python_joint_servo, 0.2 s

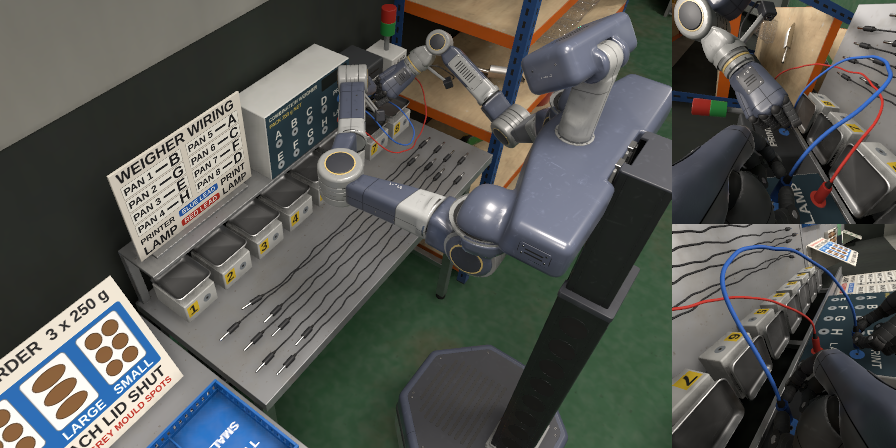R joints 39 57 -32 69 67 -84 -105, 643 -281 224, 65 -5 -76, -3 100 -9, 3, tips 17 33 107, 19 58 108, 7 45 62, -10 43 56, -22 42 51. L joints 1 92 -84 55 92 -47 -53, 638 -139 291, 56 -5 -83, 7 100 -1, 3, tips 18 -34 107, 18 -58 108, 6 -45 62, -10 -43 56, -22 -42 51. Torso joints 590. Base. Camera -145 917 1236, 42 -53 -74, -79 -62 -1
right.servo_j([0.681, 0.990, -0.567, 1.200, 1.175, -1.472, -1.831])
right.gripper.move(0.003)
right.move_thumb(0.017, 0.033, 0.107)
right.move_index(0.019, 0.058, 0.108)
right.move_middle(0.007, 0.045, 0.062)
right.move_ring(-0.010, 0.043, 0.056)
right.move_little(-0.022, 0.042, 0.051)
left.servo_j([0.023, 1.608, -1.465, 0.961, 1.610, -0.827, -0.931])
left.gripper.move(0.003)
left.move_thumb(0.018, -0.034, 0.107)
left.move_index(0.018, -0.058, 0.108)
left.move_middle(0.006, -0.045, 0.062)
left.move_ring(-0.010, -0.043, 0.056)
left.move_little(-0.022, -0.042, 0.051)
torso.move(0.590)
base.move(0.000, 0.000, 0.000)

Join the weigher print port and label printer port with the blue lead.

right.servo_j([0.671, 1.001, -0.565, 1.183, 1.172, -1.463, -1.826])
right.gripper.move(0.000)
right.move_thumb(0.018, 0.041, 0.103)
right.move_index(0.020, 0.050, 0.104)
right.move_ring(-0.011, 0.042, 0.056)
right.move_little(-0.021, 0.041, 0.051)
left.servo_j([0.017, 1.607, -1.457, 0.938, 1.619, -0.834, -0.954])
left.gripper.move(0.000)
left.move_thumb(0.018, -0.042, 0.102)
left.move_index(0.019, -0.052, 0.104)
